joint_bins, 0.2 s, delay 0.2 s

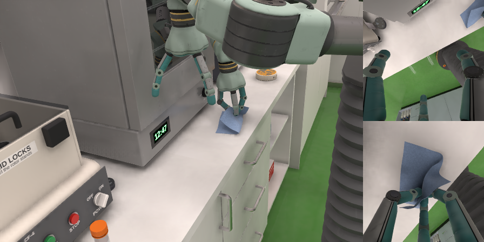R joints 97 5 -124 74 -86 75 38, 524 -19 41, -12 1 -99, -99 1 12, 0, tips 0 -11 143, 6 2 141, -4 4 141. L joints 106 49 -92 93 -122 123 -88, 513 300 262, 0 0 -100, 0 -100 0, 142, tips 0 82 147, 71 -41 147, -71 -41 147. Torso joints 407. Camera 151 970 582, 45 -76 -47, -88 -47 -9

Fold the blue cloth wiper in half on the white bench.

132 131 127 140 120 119 133 12 128 127 129 129 129 129 127 129 130 128 128 128 128 128 128 128 255 128 128 128 128 128 128 128 128 128 128
